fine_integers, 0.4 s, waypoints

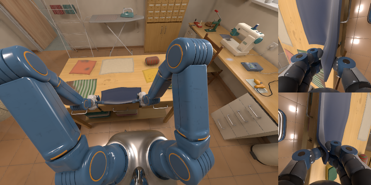R 422 -41 962, 50 28 -82, 83 11 54, 0, tips 0 -11 113, 15 10 114, -15 10 114. L 423 304 964, 53 0 -85, -85 -1 -53, 0, tips 0 9 113, 15 -11 114, -15 -11 115. Camera 50 -6 1613, 56 -4 -83, -7 -100 0
42214,-4103,96245,17864,21650,8222,0,0,-1136,11263,1545,972,11403,-1468,1029,11409,42271,30408,96372,-19094,18996,-5578,0,0,922,11269,1549,-1140,11440,-1532,-1130,11456

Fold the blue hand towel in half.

43802,-4203,96553,18745,22322,7352,0,0,-878,11065,1541,729,11300,-1487,800,11294,43892,30485,96688,-19737,19642,-4532,0,0,562,11008,1526,-901,11303,-1520,-927,11335
